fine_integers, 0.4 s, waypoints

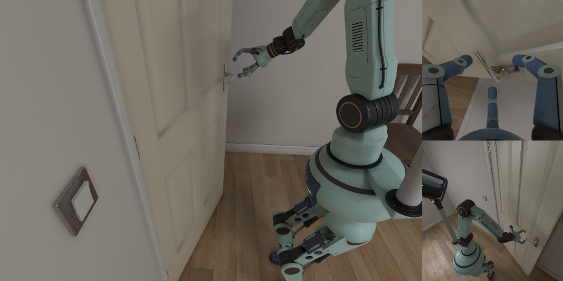R 334 -416 1097, 77 -27 -58, -2 -91 41, 74, tips 0 -45 147, 39 22 147, -39 22 147. Camera 399 644 1471, 5 -80 -60, -100 -7 0
33386,-41583,109676,24836,2229,11689,7381,0,-4518,14672,3885,2220,14694,-3885,2228,14694

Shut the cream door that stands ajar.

37528,-43701,101296,24840,2230,11685,7432,0,-4510,14717,3919,2236,14698,-3917,2239,14698
